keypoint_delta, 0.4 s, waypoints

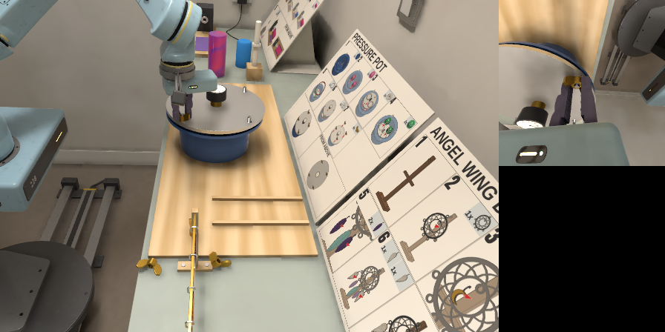R -114 415 711, 0 100 0, -92 0 -38, 14. Base. Camera 549, 5 60 79, 100 -8 0

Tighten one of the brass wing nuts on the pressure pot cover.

R500500500516500506484500494 B500500500
